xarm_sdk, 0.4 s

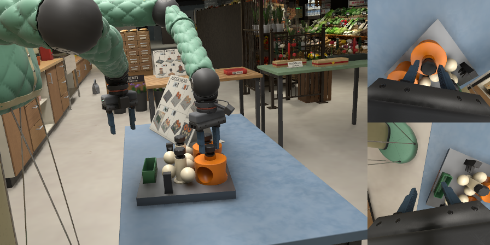R 493 4 1015, 0 0 -100, 76 65 0, 62. L 786 -54 958, 0 0 -100, -74 -67 0, 46. Base. Camera 870 -1137 1354, -14 95 -27, 99 12 -8
right.set_servo_cartesian([492.5, 3.8, 1015.4, -179.8, 0.0, 130.3])
right.set_gripper_position(477)
left.set_servo_cartesian([785.7, -54.1, 957.9, -179.9, 0.0, -48.1])
left.set_gripper_position(359)
base.move(0.0, 0.0, 0.0)

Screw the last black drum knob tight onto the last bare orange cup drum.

right.set_servo_cartesian([492.5, 3.9, 1015.6, -179.7, 0.0, 130.3])
left.set_servo_cartesian([786.1, -54.6, 958.2, -180.3, 0.0, 0.0])
